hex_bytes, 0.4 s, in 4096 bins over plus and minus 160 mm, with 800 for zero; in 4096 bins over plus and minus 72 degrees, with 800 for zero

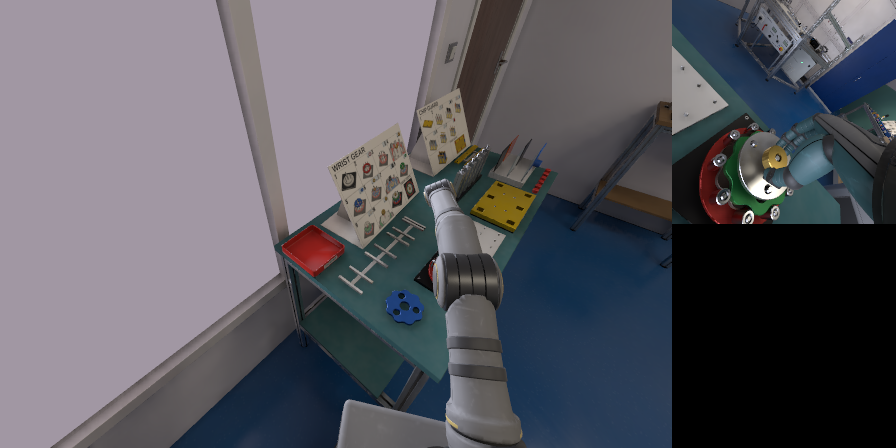R 351 591 483, 0 100 0, 76 0 -65, 29, tips 13 18 104, 18 60 105, 4 59 105. Base. Camera 1483, 0 68 73, 100 0 0

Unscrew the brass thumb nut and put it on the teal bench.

8058037FD7FA80059DDCF80C8C87D48007A67E18007DF7F4800800800
